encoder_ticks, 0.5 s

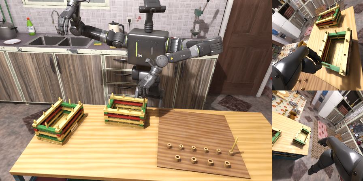R joints 147 76 -86 101 -85 114 -148, 310 -428 503, 0 0 -100, 99 -14 0, 96, tips 15 -12 123, 21 106 124, 4 106 125, -13 107 122, -28 104 102. L joints 115 41 -116 116 78 -46 42, 447 83 200, 0 4 -100, -77 64 2, 0, tips 15 -37 125, 24 -53 125, 6 -51 126, -9 -40 64, -21 -39 58. Torso joints 351. Base. Camera 1331 257 806, -82 -21 -54, -26 97 2
3715,2917,1073,3202,1080,3342,363,96,15,-12,123,21,106,124,4,106,125,-13,107,122,-28,104,102,3362,2509,733,3363,2941,1530,2522,0,15,-37,125,24,-53,125,6,-51,126,-9,-40,64,-21,-39,58,351,0,0,2048

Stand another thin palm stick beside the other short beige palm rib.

3716,2917,1073,3201,1080,3342,363,96,15,-12,123,21,106,124,4,106,125,-13,107,122,-28,104,102,3294,2500,706,3365,2826,1564,2585,0,15,-39,123,24,-51,125,6,-49,125,-9,-40,64,-21,-39,58,350,0,0,2048
